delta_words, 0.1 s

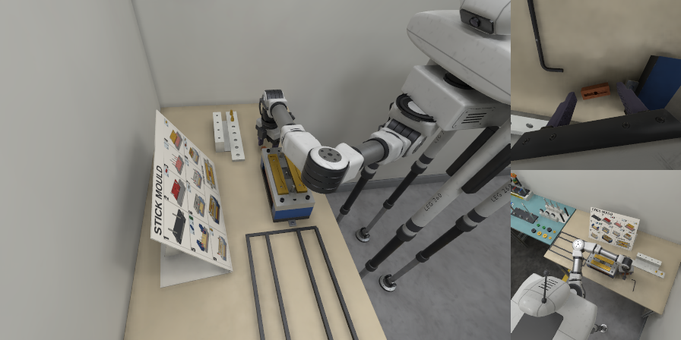R 83 680 735, 0 100 0, 59 0 -81, 74. Base. Camera 1564, 4 74 67, 100 -5 0

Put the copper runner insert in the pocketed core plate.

R down 3 close 37 B500500500
